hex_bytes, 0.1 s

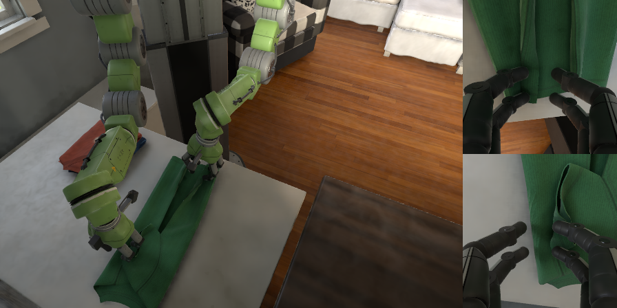R -273 699 297, -10 99 5, 90 11 -41, 30, tips 18 -23 147, 18 23 146, -18 23 147, -18 -23 146. L -91 704 536, -18 98 9, -89 -20 41, 26, tips 18 21 147, 18 -21 147, -18 -21 147, -18 21 147. Base. Camera 1490, 0 76 65, 100 0 0

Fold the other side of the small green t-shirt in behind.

7FD7C78038207FB800C248008008008008008008008008008008008007FA82D8067C17FF800CB6800800800800800800800800800800800800800800800
